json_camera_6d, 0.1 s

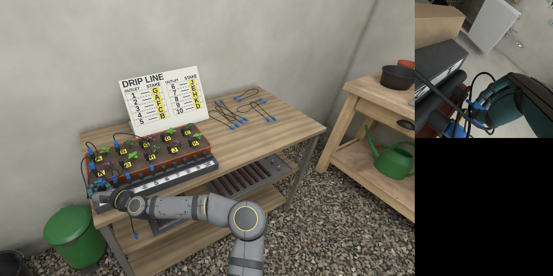R -370 159 761, -43 -45 78, -90 26 -35, 8, tips 13 29 104, 18 49 105, 3 50 104. Base. Camera 1544, 0 -78 -63
{"arm": {"position": [-0.370, 0.159, 0.761], "rotation": [0.048, 0.855, 0.516, -0.900, 0.261, -0.349], "gripper": 0.008, "thumb": [0.013, 0.029, 0.104], "index": [0.018, 0.049, 0.105], "middle": [0.003, 0.050, 0.104]}, "base": [0.000, 0.000, 0.000]}

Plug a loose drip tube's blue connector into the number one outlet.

{"arm": {"position": [-0.370, 0.159, 0.761], "rotation": [0.047, 0.855, 0.517, -0.900, 0.261, -0.349], "gripper": 0.000, "thumb": [0.015, 0.043, 0.099], "index": [0.017, 0.039, 0.101], "middle": [0.003, 0.044, 0.102]}, "base": [0.000, 0.000, 0.000]}
